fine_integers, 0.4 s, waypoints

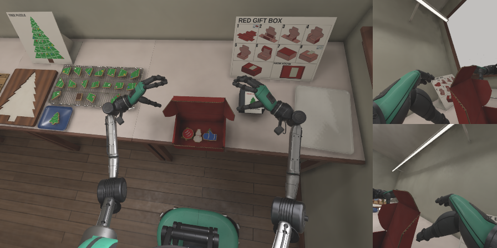R 687 -164 1032, 22 84 -49, 54 32 78, 94, tips 31 1 126, 21 108 123, 5 111 125, -13 115 118, -30 109 99. L 682 159 1031, 24 -84 -49, -55 30 -78, 96, tips 15 12 123, 21 -106 124, 4 -106 125, -13 -107 122, -28 -105 102. Base. Camera 267 -93 1764, 36 16 -92, 13 -98 -12
68690,-16406,103191,-9158,-24618,-15244,9409,3093,52,12617,2145,10816,12330,451,11108,12480,-1346,11494,11833,-3049,10916,9879,68177,15873,103087,9576,-24579,15304,9600,1536,1241,12292,2090,-10576,12419,401,-10594,12490,-1256,-10685,12150,-2800,-10493,10186,0,0,0

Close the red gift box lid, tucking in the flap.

68524,-16309,103241,-9159,-24613,-15243,8783,1542,-11,12457,2095,9836,12497,354,9884,12523,-1203,9834,12206,-2755,9876,10529,68011,15768,103139,9574,-24578,15305,8725,1536,41,12392,2090,-9876,12519,401,-9694,12490,-1256,-9885,12150,-2800,-9893,10486,-6,1,0
